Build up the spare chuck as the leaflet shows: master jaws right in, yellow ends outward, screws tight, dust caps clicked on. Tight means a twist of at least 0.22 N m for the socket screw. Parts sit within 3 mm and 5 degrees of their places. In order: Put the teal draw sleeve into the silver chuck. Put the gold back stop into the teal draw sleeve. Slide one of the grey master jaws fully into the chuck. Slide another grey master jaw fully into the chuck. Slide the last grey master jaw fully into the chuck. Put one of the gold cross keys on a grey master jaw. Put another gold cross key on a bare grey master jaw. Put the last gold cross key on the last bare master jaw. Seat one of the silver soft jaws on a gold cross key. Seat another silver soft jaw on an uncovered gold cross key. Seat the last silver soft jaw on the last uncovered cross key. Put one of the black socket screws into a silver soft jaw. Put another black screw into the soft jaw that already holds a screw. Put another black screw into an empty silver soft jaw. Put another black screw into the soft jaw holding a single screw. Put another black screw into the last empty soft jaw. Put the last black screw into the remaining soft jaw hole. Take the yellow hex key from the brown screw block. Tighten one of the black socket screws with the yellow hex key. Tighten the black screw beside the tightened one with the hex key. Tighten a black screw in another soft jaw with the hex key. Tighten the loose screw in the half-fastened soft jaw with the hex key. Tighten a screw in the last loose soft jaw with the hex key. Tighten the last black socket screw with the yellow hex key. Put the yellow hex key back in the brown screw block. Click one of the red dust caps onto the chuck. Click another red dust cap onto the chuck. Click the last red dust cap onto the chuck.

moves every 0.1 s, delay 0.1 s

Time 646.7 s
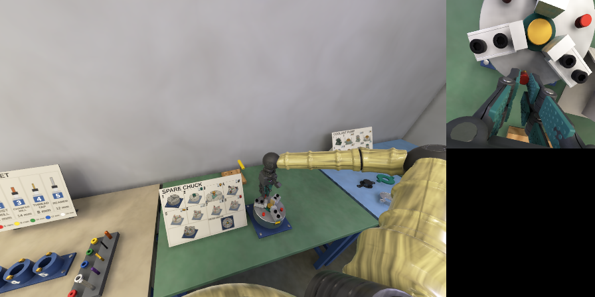C534 R561673395500600500403500475014e653569333

R498505500
R499505500
R500504499
R500506499
R499507500
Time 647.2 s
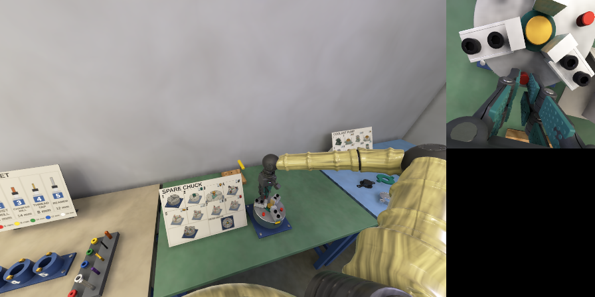C534 R561675395499600500403499475014e652569334

R499505500
R498504500
hold
R499500500500500500500
hold
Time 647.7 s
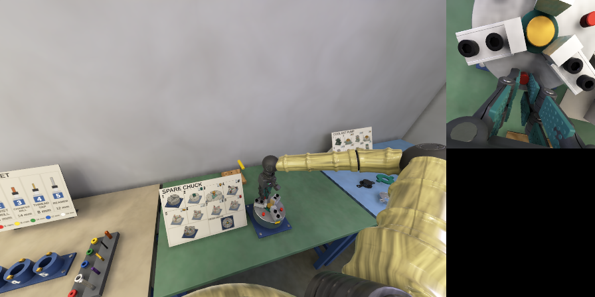C534 R561677395500600500403500475014e652569336

hold
hold
R498500501
hold
hold
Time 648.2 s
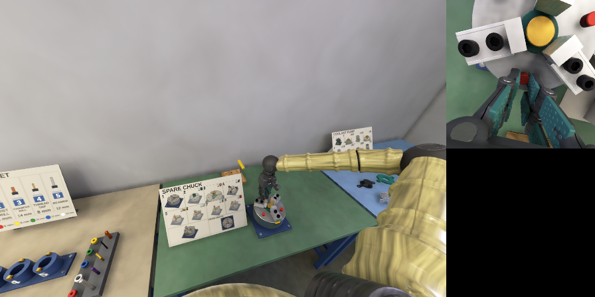C534 R561677395500600499403500475013e652569335

R498499501501500501500
hold
R498498501
hold
hold
hold
